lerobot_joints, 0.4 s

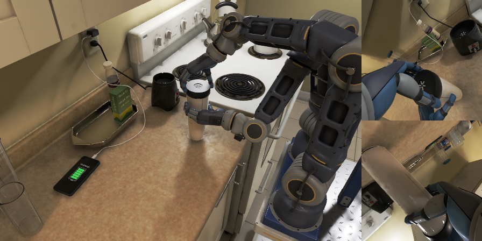R joints -45 11 11 138 59 -75 -117, 588 76 138, 79 -62 0, 62 79 0, 64, tips 12 1 106, 18 78 107, 4 77 106, -10 78 102. L joints -11 -7 8 106 -31 59 62, 595 71 216, 0 -1 -100, -85 -52 1, 71, tips 13 6 104, 19 -76 106, 4 -79 105, -11 -77 102. Torso joints 430. Camera 263 760 686, 39 -68 -63, -87 -49 -1
{"right_j1.pos": -44.5, "right_j2.pos": 11.0, "right_j3.pos": 10.7, "right_j4.pos": 138.5, "right_j5.pos": 59.1, "right_j6.pos": -75.1, "right_j7.pos": -117.4, "right_grip.pos": 79, "right_thumb_x.pos": 12.4, "right_thumb_y.pos": 1.2, "right_thumb_z.pos": 105.8, "right_index_x.pos": 18.2, "right_index_y.pos": 77.6, "right_index_z.pos": 107.1, "right_middle_x.pos": 3.6, "right_middle_y.pos": 77.4, "right_middle_z.pos": 106.2, "right_ring_x.pos": -10.4, "right_ring_y.pos": 77.6, "right_ring_z.pos": 102.4, "left_j1.pos": -10.9, "left_j2.pos": -6.8, "left_j3.pos": 7.9, "left_j4.pos": 106.3, "left_j5.pos": -31.2, "left_j6.pos": 59.1, "left_j7.pos": 62.0, "left_grip.pos": 88, "left_thumb_x.pos": 12.9, "left_thumb_y.pos": 6.3, "left_thumb_z.pos": 104.4, "left_index_x.pos": 19.3, "left_index_y.pos": -75.6, "left_index_z.pos": 105.6, "left_middle_x.pos": 3.5, "left_middle_y.pos": -78.8, "left_middle_z.pos": 105.1, "left_ring_x.pos": -10.6, "left_ring_y.pos": -76.9, "left_ring_z.pos": 102.4, "t1.pos": 430.0}

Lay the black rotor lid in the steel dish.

{"right_j1.pos": -44.5, "right_j2.pos": 10.9, "right_j3.pos": 10.6, "right_j4.pos": 138.6, "right_j5.pos": 59.1, "right_j6.pos": -75.2, "right_j7.pos": -117.2, "right_grip.pos": 61, "right_thumb_x.pos": 12.6, "right_thumb_y.pos": 34.1, "right_thumb_z.pos": 103.8, "right_index_x.pos": 17.7, "right_index_y.pos": 65.3, "right_index_z.pos": 108.1, "right_middle_x.pos": 3.9, "right_middle_y.pos": 61.5, "right_middle_z.pos": 104.4, "right_ring_x.pos": -9.5, "right_ring_y.pos": 69.0, "right_ring_z.pos": 102.6, "left_j1.pos": -11.1, "left_j2.pos": 2.0, "left_j3.pos": 12.9, "left_j4.pos": 96.3, "left_j5.pos": -37.4, "left_j6.pos": 83.4, "left_j7.pos": 94.9, "left_grip.pos": 70, "left_thumb_x.pos": 12.4, "left_thumb_y.pos": -34.9, "left_thumb_z.pos": 103.6, "left_index_x.pos": 17.0, "left_index_y.pos": -48.9, "left_index_z.pos": 102.3, "left_middle_x.pos": 3.6, "left_middle_y.pos": -63.9, "left_middle_z.pos": 103.7, "left_ring_x.pos": -9.8, "left_ring_y.pos": -71.8, "left_ring_z.pos": 102.4, "t1.pos": 430.1}
